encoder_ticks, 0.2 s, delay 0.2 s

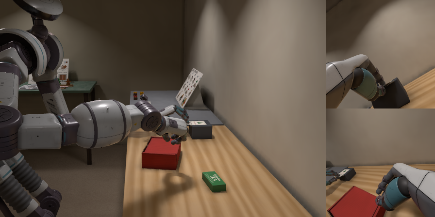R joints 49 71 -33 111 90 -36 35, 676 -287 149, -1 70 -71, 100 2 1, 2, tips 21 43 153, 30 68 155, 6 65 155. L joints 32 13 -13 105 -35 -19 46, 816 166 84, 85 -3 -53, -53 2 -85, 0, tips 22 -47 153, 30 -66 155, 6 -67 154. Torso joints 456. Base. Camera 499 -1501 566, 11 97 -23, 99 -12 0
2607,2852,1675,3315,3067,1641,2451,2,21,43,153,30,68,155,6,65,155,2410,2191,1901,3248,1649,1828,2575,0,22,-47,153,30,-66,155,6,-67,154,456,0,0,2048

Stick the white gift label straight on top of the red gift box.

2607,2852,1675,3315,3067,1641,2452,0,21,51,153,30,65,154,6,65,155,2429,2215,1884,3269,1681,1788,2565,0,23,-55,150,30,-57,152,6,-66,153,456,0,0,2048
